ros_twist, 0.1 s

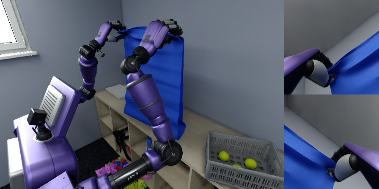R 848 -223 1651, 99 0 -15, 15 0 99, 5, tips 29 70 215, 37 102 219, 7 100 218, -22 98 212, -49 101 191. L 850 266 1651, 99 0 -14, -14 0 -99, 6, tips 28 -70 215, 36 -102 218, 7 -102 218, -22 -100 213, -48 -103 191. Camera 105 -878 1757, 55 71 -43, 77 -63 -4

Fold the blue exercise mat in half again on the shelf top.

right_twist: {linear: {x: 0.000, y: 0.000, z: 0.000}, angular: {x: 0.00, y: 0.00, z: 0.00}}
right_gripper: {position: 0.000}
right_thumb: {thumb_x: 0.000, thumb_y: 0.000, thumb_z: 0.000}
right_index: {index_x: 0.000, index_y: 0.000, index_z: 0.000}
right_middle: {middle_x: 0.000, middle_y: 0.000, middle_z: 0.000}
right_ring: {ring_x: 0.000, ring_y: 0.000, ring_z: 0.000}
right_little: {little_x: 0.000, little_y: 0.000, little_z: 0.000}
left_twist: {linear: {x: 0.000, y: 0.000, z: 0.000}, angular: {x: 0.00, y: 0.00, z: 0.00}}
left_gripper: {position: 0.000}
left_thumb: {thumb_x: 0.000, thumb_y: 0.000, thumb_z: 0.000}
left_index: {index_x: 0.000, index_y: 0.000, index_z: 0.000}
left_middle: {middle_x: 0.000, middle_y: 0.000, middle_z: 0.000}
left_ring: {ring_x: 0.000, ring_y: 0.000, ring_z: 0.000}
left_little: {little_x: 0.000, little_y: 0.000, little_z: 0.000}
